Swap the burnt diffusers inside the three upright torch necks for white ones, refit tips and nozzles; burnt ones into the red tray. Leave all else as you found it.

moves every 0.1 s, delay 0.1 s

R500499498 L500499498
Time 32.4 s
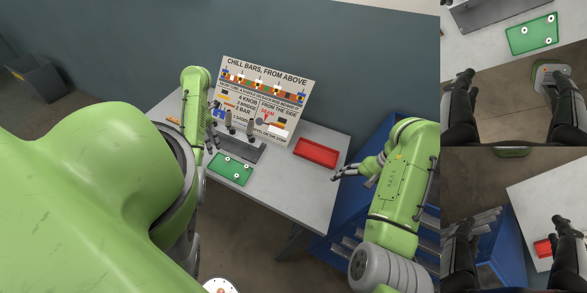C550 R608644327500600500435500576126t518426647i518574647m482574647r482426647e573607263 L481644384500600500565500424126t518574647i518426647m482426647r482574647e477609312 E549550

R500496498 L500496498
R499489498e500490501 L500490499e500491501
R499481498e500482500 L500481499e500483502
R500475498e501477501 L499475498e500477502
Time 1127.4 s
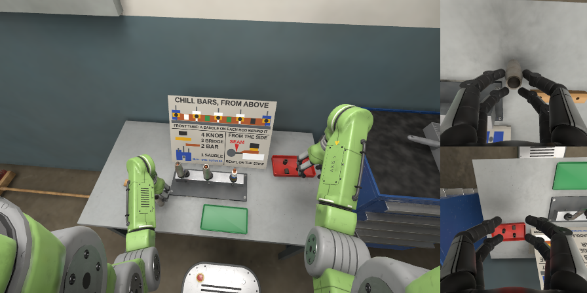C555 R577654334500600500400500509039t518473646i518528646m482528647r482473646e556613264 L432710335500600500400500509028t519522647i518478647m482485647r482515647e448643259 E505555

Lm500506500r500494500
Lm500506500r500494500
Lm500506500r500494500
Lt500497499i500503499m500502499r500498499
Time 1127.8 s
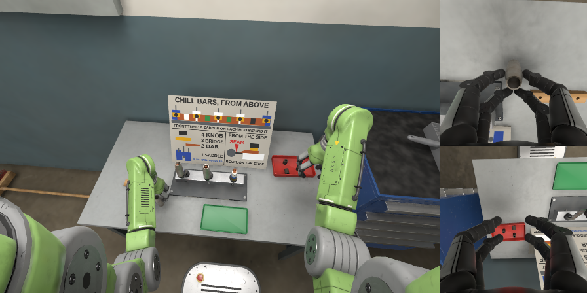C555 R577654334500600500400500509039t518473646i518528646m482528647r482473646e556613264 L432710335500600500400500509028t519522647i518478647m482492647r482509647e448643259 E505555

Lt500491497i500513496m500510495r500490495
Lt500484494i500522492m500519489r500481489
Lt500480492i500527488m500524485r500476486
hold
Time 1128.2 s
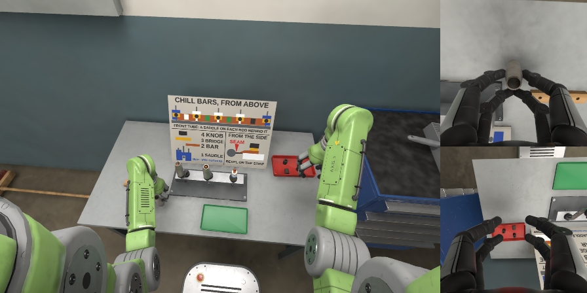C555 R577654334500600500400500509039t518473646i518528646m482528647r482473646e556613263 L432710335500600500400500509024t519520646i518480647m482495646r482506645e448643259 E505555

Lt500484493i500523490m500520489r500480489
L500498499t500490497i500514495m500511495r500489495
L500495499t500492497i500513496m500510496r500490496
L500491500
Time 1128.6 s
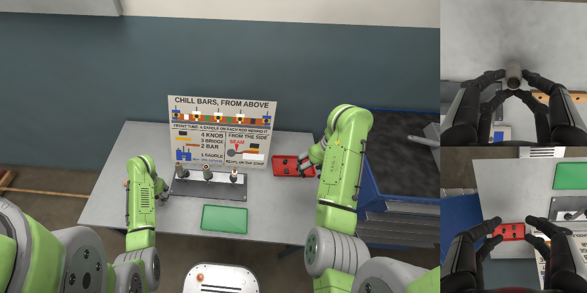C555 R577654334500600500400500509039t518473646i518528646m482528647r482473646e556613263 L432710335500600500400500509024t519520647i518480646m482495646r482506646e448643259 E505555

L499488501t500491497
L498485503
L497482505t500489496i500516494m500513493r500487493
L496480507t500487495i500518493m500516492r500485492
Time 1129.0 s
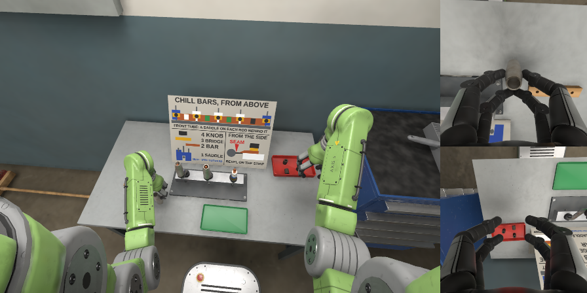C555 R577654334500600500400500509039t518473646i518528646m482528647r482473646e556613264 L431704336500600501400500509024t519520647i518480647m482495646r482506646e448643260 E505555

L495479510t500485495i500521492m500518491r500482491
L495477512t500483494i500523491m500520489r500480490
L496474512t500482493i500526489m500522487r500478488
L498473511t500481492i500527488m500523486r500477486
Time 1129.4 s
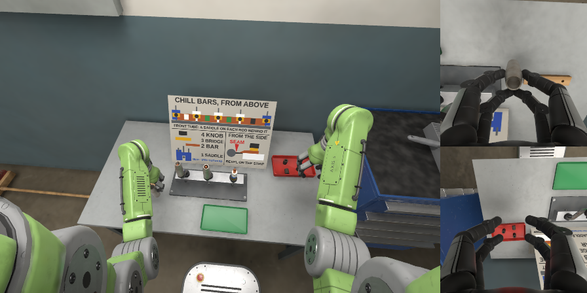C555 R577654334500600500400500509039t518473646i518528646m482528647r482473646e556613263 L429695341500600501400500509023t519519647i518480646m482495646r482506646e447641265 E505555

L500471511
L502469511
L504467511
L506466510
